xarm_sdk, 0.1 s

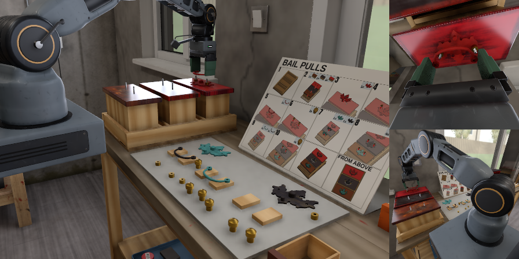R 651 145 199, 0 0 -100, 12 99 0, 89. Base. Camera -81 -795 376, 56 76 -32, 80 -60 0
arm.set_servo_cartesian([651.4, 144.9, 198.6, -179.9, 0.0, 173.2])
arm.set_gripper_position(800)
base.move(0.0, 0.0, 0.0)

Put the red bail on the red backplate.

arm.set_servo_cartesian([651.8, 147.2, 196.5, -179.9, 0.0, 173.2])
arm.set_gripper_position(710)
